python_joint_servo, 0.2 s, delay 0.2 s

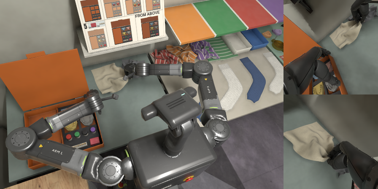R joints 91 24 -98 88 -128 57 -117, 591 -33 859, 4 1 -100, 97 26 4, 0, tips 15 42 123, 21 55 125, 4 55 124, -13 50 121, -28 53 109. L joints 106 58 -108 130 53 -71 81, 439 201 912, 0 0 -100, -100 0 0, 96, tips 15 12 123, 21 -104 125, 4 -106 125, -12 -107 122, -28 -103 103. Torso joints 251. Base. Camera -114 215 1901, 46 -23 -86, -34 -94 7
right.servo_j([1.582, 0.417, -1.718, 1.537, -2.241, 1.001, -2.037])
right.gripper.move(0.000)
right.move_thumb(0.015, 0.042, 0.123)
right.move_index(0.021, 0.055, 0.125)
right.move_middle(0.004, 0.055, 0.124)
right.move_ring(-0.013, 0.050, 0.121)
right.move_little(-0.028, 0.053, 0.109)
left.servo_j([1.850, 1.015, -1.878, 2.276, 0.917, -1.239, 1.411])
left.gripper.move(0.096)
left.move_thumb(0.015, 0.012, 0.123)
left.move_index(0.021, -0.104, 0.125)
left.move_middle(0.004, -0.106, 0.125)
left.move_ring(-0.012, -0.107, 0.122)
left.move_little(-0.028, -0.103, 0.103)
torso.move(0.251)
base.move(0.000, 0.000, 0.000)

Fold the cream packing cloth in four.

right.servo_j([1.588, 0.466, -1.719, 1.578, -2.228, 0.992, -2.062])
right.move_thumb(0.016, 0.048, 0.121)
right.move_index(0.021, 0.050, 0.124)
right.move_middle(0.004, 0.054, 0.124)
left.move_index(0.021, -0.106, 0.124)
left.move_ring(-0.012, -0.107, 0.121)
left.move_little(-0.028, -0.105, 0.102)
